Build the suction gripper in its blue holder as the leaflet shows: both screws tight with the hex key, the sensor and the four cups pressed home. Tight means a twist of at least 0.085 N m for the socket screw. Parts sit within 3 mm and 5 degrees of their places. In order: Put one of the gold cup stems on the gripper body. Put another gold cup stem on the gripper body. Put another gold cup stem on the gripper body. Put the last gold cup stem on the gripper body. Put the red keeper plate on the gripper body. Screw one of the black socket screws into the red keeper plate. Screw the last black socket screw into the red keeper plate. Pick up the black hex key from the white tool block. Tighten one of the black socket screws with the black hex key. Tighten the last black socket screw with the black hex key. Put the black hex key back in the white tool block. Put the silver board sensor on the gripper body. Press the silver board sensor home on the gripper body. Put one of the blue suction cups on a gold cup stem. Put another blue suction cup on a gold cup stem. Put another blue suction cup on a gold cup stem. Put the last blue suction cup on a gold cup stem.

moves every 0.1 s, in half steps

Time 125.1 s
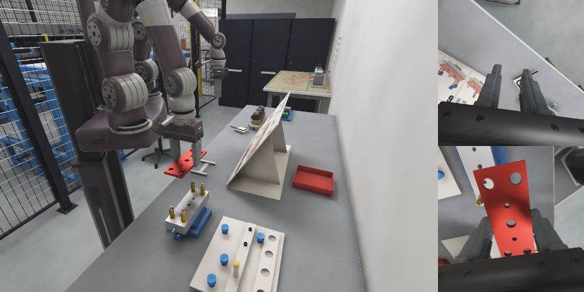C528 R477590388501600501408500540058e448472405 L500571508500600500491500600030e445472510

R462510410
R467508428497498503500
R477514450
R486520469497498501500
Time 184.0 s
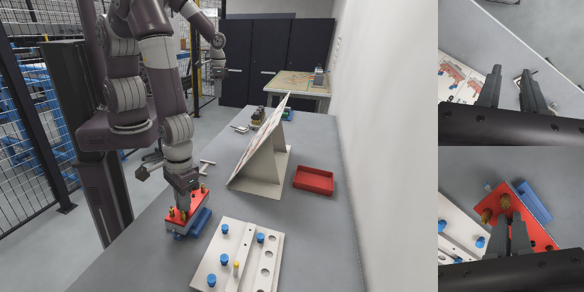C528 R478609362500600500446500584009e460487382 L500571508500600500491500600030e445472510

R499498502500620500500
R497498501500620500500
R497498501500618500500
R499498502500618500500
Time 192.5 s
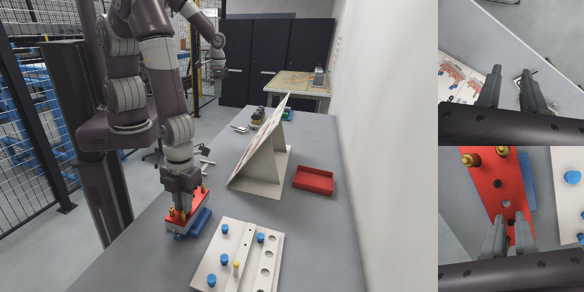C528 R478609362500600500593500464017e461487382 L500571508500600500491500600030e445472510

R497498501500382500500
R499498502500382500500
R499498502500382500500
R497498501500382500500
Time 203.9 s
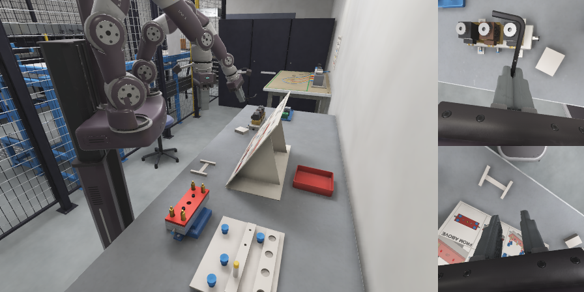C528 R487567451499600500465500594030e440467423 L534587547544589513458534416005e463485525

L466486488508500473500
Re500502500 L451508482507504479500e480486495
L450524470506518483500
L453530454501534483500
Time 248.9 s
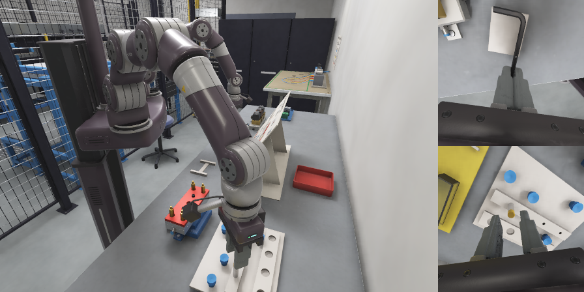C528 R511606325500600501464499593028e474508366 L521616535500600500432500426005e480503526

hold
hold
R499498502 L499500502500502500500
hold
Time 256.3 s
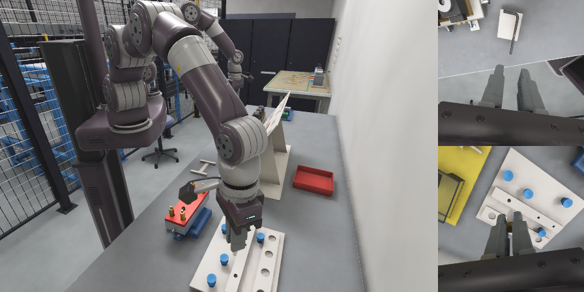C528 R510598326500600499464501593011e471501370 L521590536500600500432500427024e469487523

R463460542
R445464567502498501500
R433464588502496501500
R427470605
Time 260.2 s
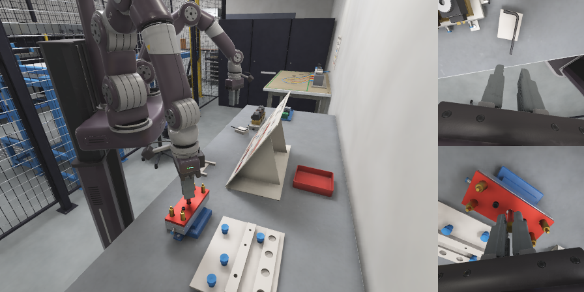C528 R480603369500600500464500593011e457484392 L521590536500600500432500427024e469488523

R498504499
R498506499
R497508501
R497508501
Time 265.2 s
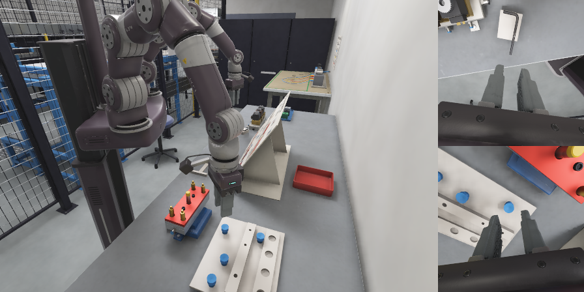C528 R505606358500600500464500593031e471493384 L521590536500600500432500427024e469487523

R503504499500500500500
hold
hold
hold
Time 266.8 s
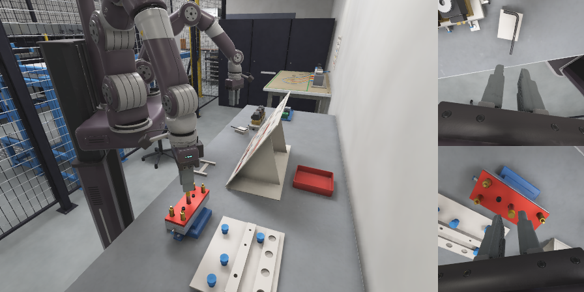C528 R480595369501600500464500593023e453479395 L521590536500600500432500427024e469488523

hold
hold
R497502501
R499506502
R499510502
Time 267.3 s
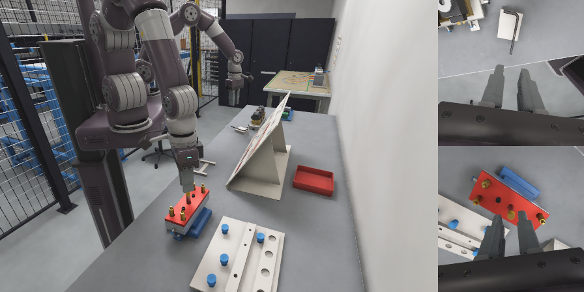C528 R480596369500600500464500593023e453480395 L521590536500600500432500427024e469488523

R497510501
R497510501
R499510502
R499510502
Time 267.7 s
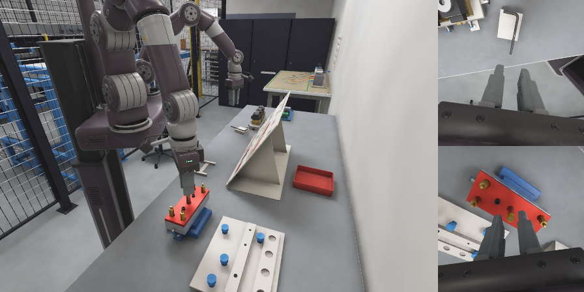C528 R480598369500600500464500593023e455481393 L521590536500600500432500427024e469488523

R499508502
R498508499
R498510499
R497510501
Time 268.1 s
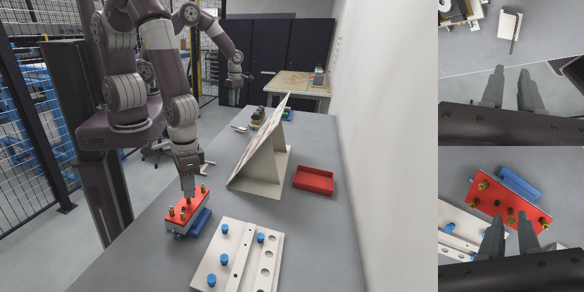C528 R480601369500600500464500593023e456482392 L521590536500600500432500427024e469488523

R497510501
R497508501
R497508501500500500500
R497508501
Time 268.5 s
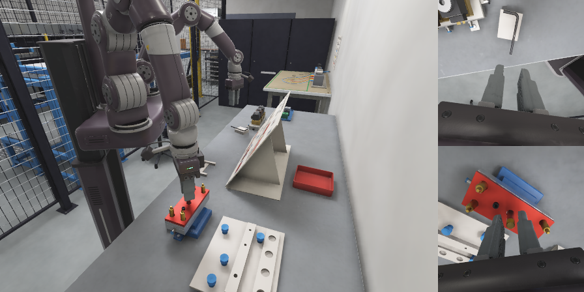C528 R480603369500600500464500593023e457484391 L521590536500600500432500427024e469488523

R500508500
R500508500
R497508501
hold
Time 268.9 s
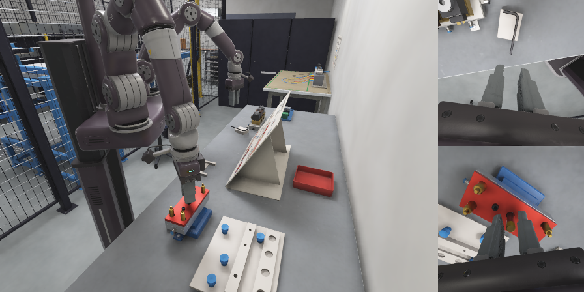C528 R480605369500600500464500593023e458485390 L521590536500600500432500427024e469488523

hold
hold
R498498499500500500495
hold
R497500501500500500495
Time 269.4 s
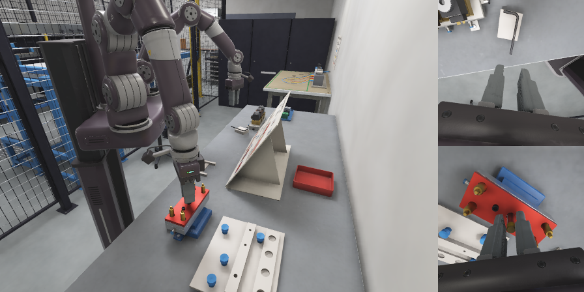C528 R480605369500600500464500593018e458485390 L521590536500600500432500427024e469488523

hold
R499498502500500500496
hold
hold
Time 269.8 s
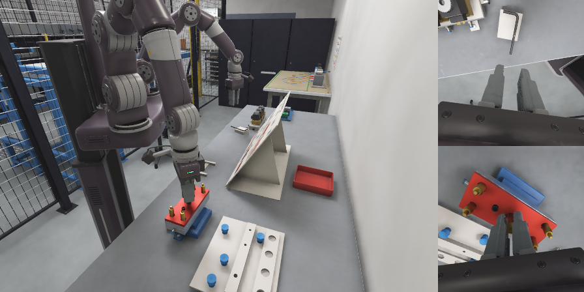C528 R480605369500600500464500593011e458485390 L521590536500600500432500427024e469488523

hold
R497500501500500500497
R497502501500500500497
R499502502500500500497
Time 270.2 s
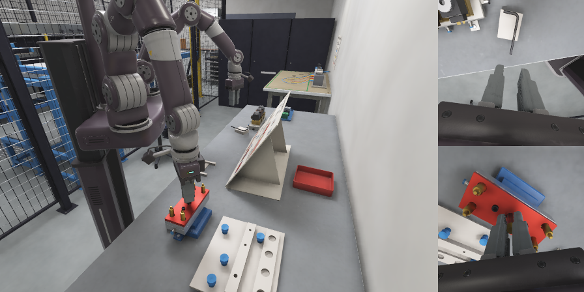C528 R480606369500600500464500593011e459485390 L521590536500600500432500427024e469488523

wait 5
R499500502
R499498502
hold
R499498502500500500512
hold
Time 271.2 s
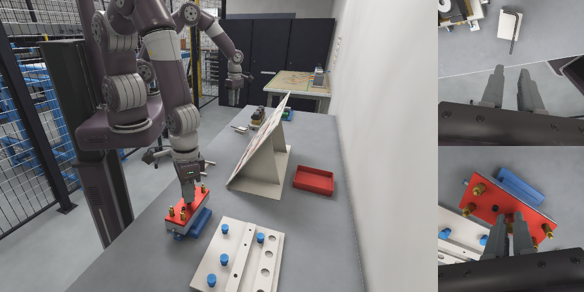C528 R480606369499600500464500593023e459485390 L521590536500600500432500427024e469488523

hold
hold
hold
hold
R498498499500500500495
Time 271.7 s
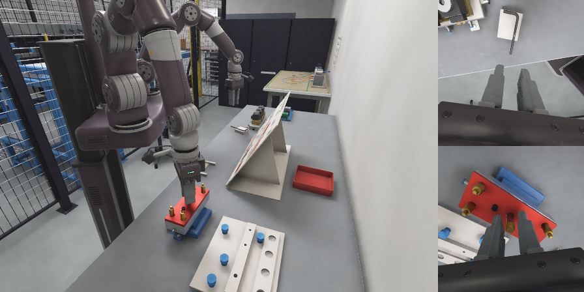C528 R480606369499600500464500593023e459485390 L521590536500600500432500427024e469488523

hold
R497500501500500500495
hold
R497498501501500498496
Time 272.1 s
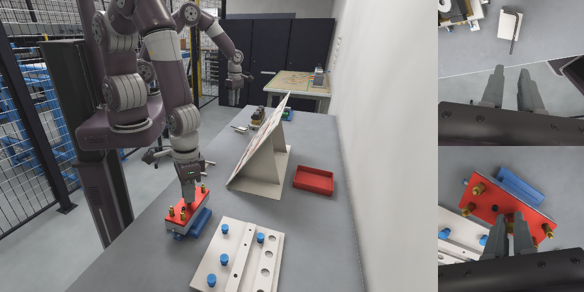C528 R480606369499600500464500593012e459486390 L521590536500600500432500427024e469488523

hold
R497498501500500500497
hold
R497500501500500500497
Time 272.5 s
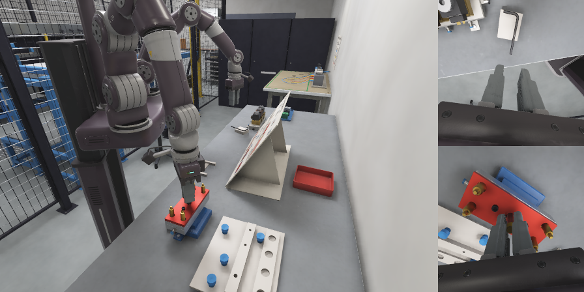C528 R480606369500600500464500593011e459486390 L521590536500600500432500427024e469488523

R497502501500500500497
R497502501500500500497
hold
hold
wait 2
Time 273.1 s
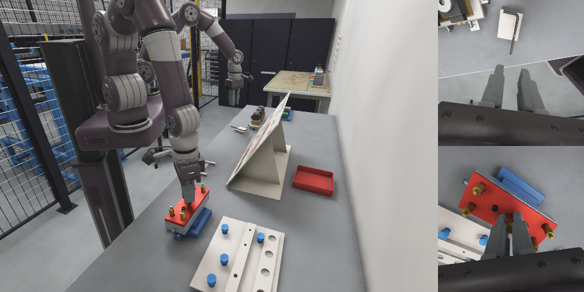C528 R480606369500600500464500593011e459486389 L521590536500600500432500427024e469488523

hold
R497500501
hold
R497500501500500500497
R497500501500500500512
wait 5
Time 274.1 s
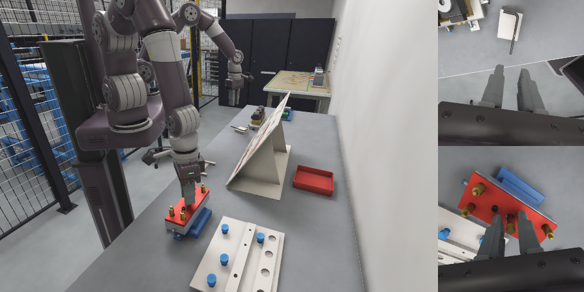C528 R480606369500600500464500593023e459486389 L521590536500600500432500427024e469488523

R497498501500500500495
hold
R499498502500500500495
hold
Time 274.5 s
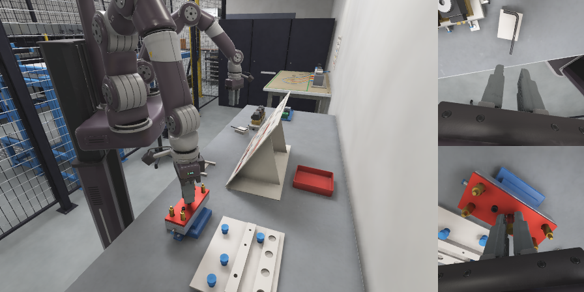C528 R480606369500600500464500593013e459486389 L521590536500600500432500427024e469488523

R498498499500500500496
hold
R497498501
hold
R497500501500500500497
R497502501500500500497
R497502501500500500497
R497502501500500500497
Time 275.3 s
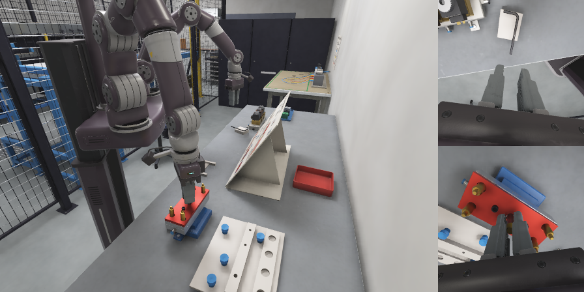C528 R480606369500600500464500593011e459486389 L521590536500600500432500427024e469488523

R497502501500500500497
R497500501500500500497
R497500501500500500497
R497500501500500500497
R497500501500500500497
R497500501500500500497
R497500501500500500497
R497500501500500500497
hold
R497500501500502500497
R497500501500502500497
R497500501500500500514
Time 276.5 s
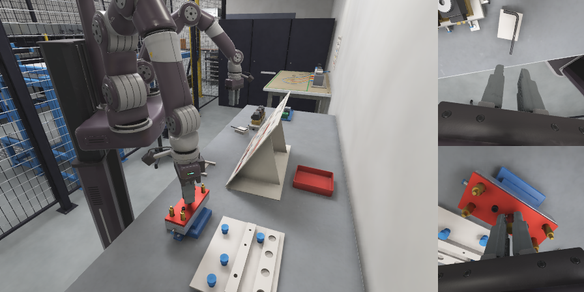C528 R480606369500600500464500593011e459486389 L521590536500600500432500427024e469488523

R497498501500500500512
R497498501
hold
hold
hold
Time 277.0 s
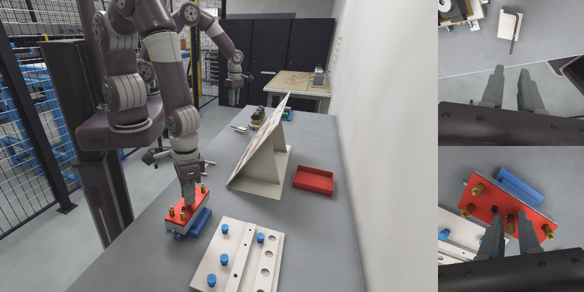C528 R480606369499600500464500593023e459486389 L521590536500600500432500427024e469488523

R497498501500500500495
hold
R497498501500500500495
hold
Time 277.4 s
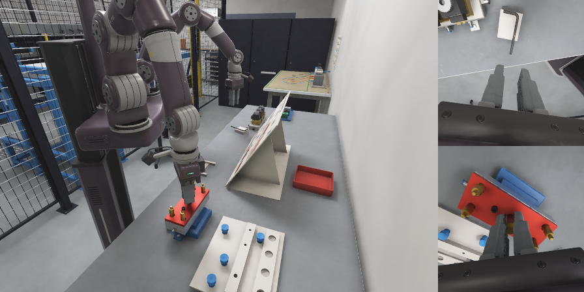C528 R480606369499600500464500593013e459486389 L521590536500600500432500427024e469488523

R500498500500500500496
hold
R499498502501500498497
hold
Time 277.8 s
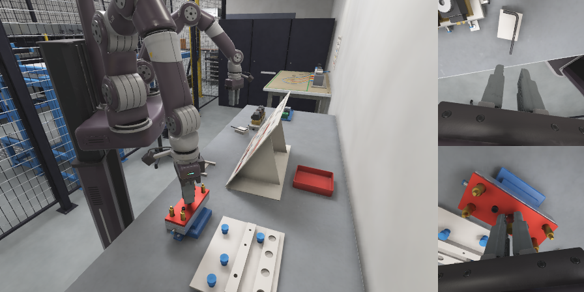C528 R480606369500600500464500593011e459486389 L521590536500600500432500427024e469488523

R499500502500500500497
R499502502500500500497
R497504501500500500497
R499504502500500500497
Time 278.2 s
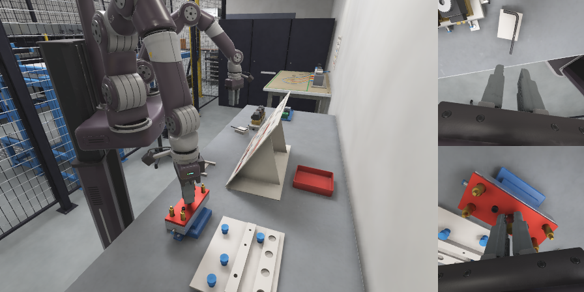C528 R480606369500600500464500593011e459486389 L521590536500600500432500427024e469488523

R499504502500500500497
R499504502500500500497
R499504502500500500497
R499504502500500500497
R499504502500500500497
R499504502500500500497
R499504502500500500497
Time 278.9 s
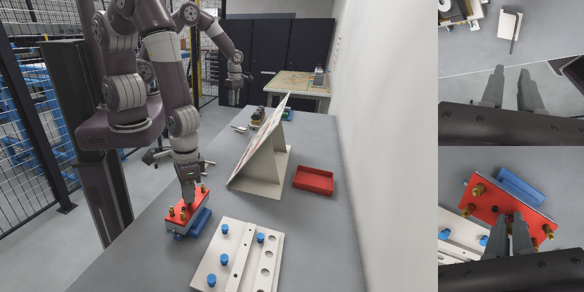C528 R480606369500600500464500593011e459486389 L521590536500600500432500427024e469488523

R499502502500500500497
R497500501500500500497
R497500501500500500497
hold
R499500502500500500512
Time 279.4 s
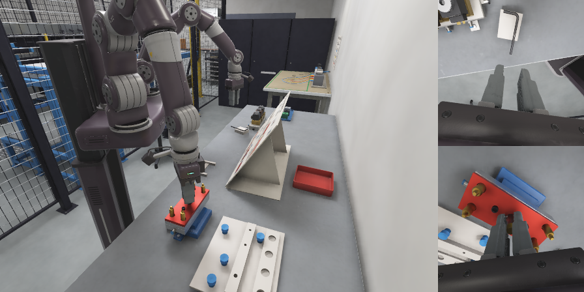C528 R480606369500600500464500593011e459486389 L521590536500600500432500427024e469488523

hold
hold
R497498501
hold
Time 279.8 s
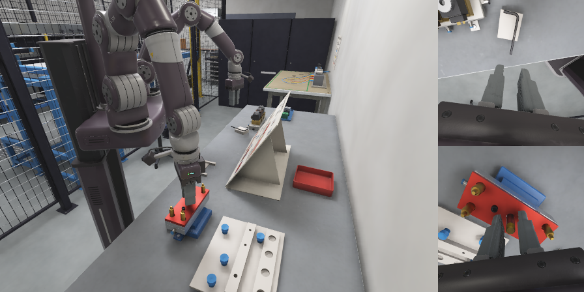C528 R481607369499600500464500593023e459486389 L521590536500600500432500427024e469488523

hold
hold
hold
R498498499500500500495
hold
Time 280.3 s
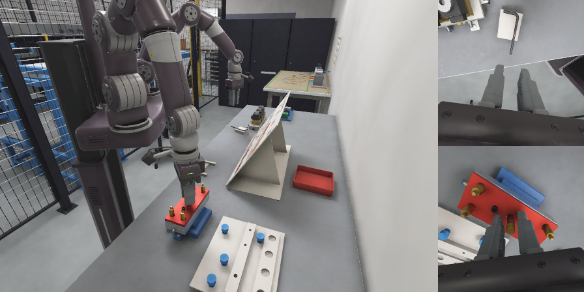C528 R480606369499600500464500593018e459486389 L521590536500600500432500427024e469488523

R497498501500500500495
hold
R499498502501500498496
hold
